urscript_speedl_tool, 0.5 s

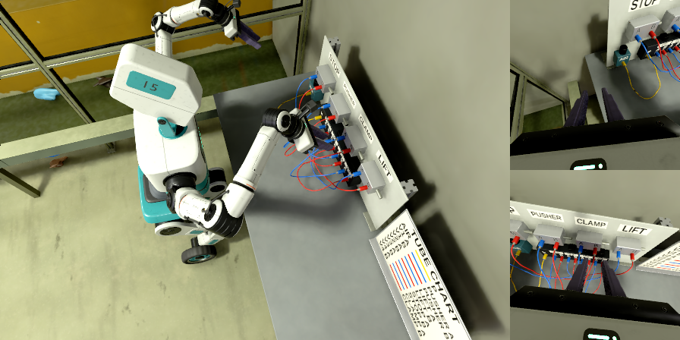R 200 944 564, 65 74 17, 25 0 -97, 33. L -27 1011 1093, 66 74 6, 9 0 -100, 34. Base. Camera 2109, -3 90 44, 100 3 0

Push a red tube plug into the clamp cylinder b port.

speedl(in_tool([0.000, 0.001, -0.052, 0.00, 0.00, 0.00]), a=5) # right
rq_move(189) # right
speedl(in_tool([0.000, 0.000, 0.000, 0.00, 0.00, 0.00]), a=5) # left
rq_move(188) # left
set_base([0.000, 0.000, 0.000])
